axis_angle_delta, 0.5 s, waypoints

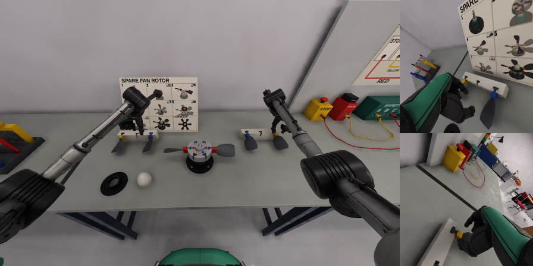R 621 -403 77, 0 0 -100, 2 -100 0, 19, tips 15 23 124, 15 71 126, 6 43 74, -10 41 65, -21 39 59. L 562 282 133, -1 2 -100, -54 -84 -1, 19, tips 15 -23 124, 15 -71 125, 7 -43 74, -10 -40 66, -22 -39 59. Base. Head 0 39. Camera 118 0 537, 73 0 -69, 0 -100 0

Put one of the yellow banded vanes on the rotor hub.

right gripper: 1.9; thumb: 0.1 0.0 0.0; index: -0.1 0.0 -0.1; middle: 0.0 0.0 0.1; ring: 0.0 0.0 0.0; little: 0.0 0.0 0.0
left position: 2.9 8.6 -1.8; rotation: -0.03 -0.02 1.00 23.0; gripper: 1.9; thumb: 0.0 0.0 0.0; index: 0.0 0.0 0.0; middle: 0.0 0.0 0.0; ring: 0.0 0.0 0.0; little: 0.1 -0.1 0.0
base: 0.0 0.0 0.0
